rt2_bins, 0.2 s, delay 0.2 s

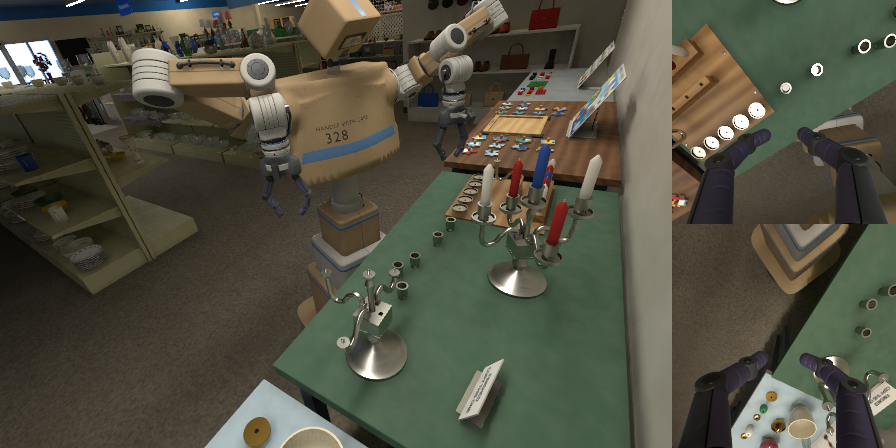R 288 -324 262, 0 0 -100, 62 78 0, 36, tips 0 -27 146, 0 26 146. L 303 212 252, 0 0 -100, -16 -99 0, 30, tips 0 24 146, 0 -23 146. Base. Camera 954 -552 637, -75 39 -53, 52 84 -12

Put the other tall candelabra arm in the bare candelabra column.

0 128 128 128 128 128 128 182 128 128 128 128 128 128 128 128 128 128 128 128 194 128 128 128 128 128 128 116 147 132
